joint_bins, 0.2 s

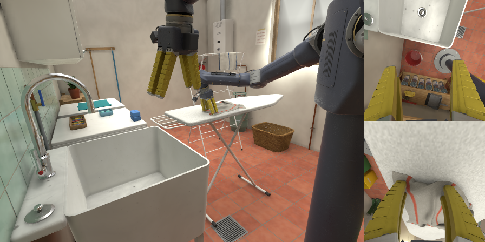R joints 52 48 -48 81 113 -143 28, 587 -495 344, -18 -20 -96, 75 -66 0, 80. L joints 120 55 -109 125 129 -95 76, 488 269 602, 15 -5 -99, -34 -94 0, 110. Camera 284 725 679, 37 -88 -30, -93 -37 -6

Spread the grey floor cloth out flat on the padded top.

138 115 117 120 129 127 137 180 128 128 128 128 128 128 128 255
